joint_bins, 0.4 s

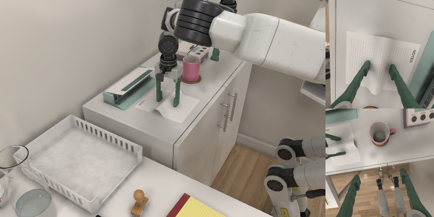R joints 163 -5 -106 91 -70 36 -173, 510 46 983, 0 0 -100, 0 -100 0, 124. L joints 144 26 -119 89 -69 16 64, 641 249 817, 0 0 -100, 100 4 0, 61. Torso joints 291. Camera 170 1057 1469, 42 -68 -60, -85 -52 0

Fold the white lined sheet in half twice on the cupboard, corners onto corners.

128 128 128 128 128 128 128 255 127 127 128 124 128 129 125 90 128
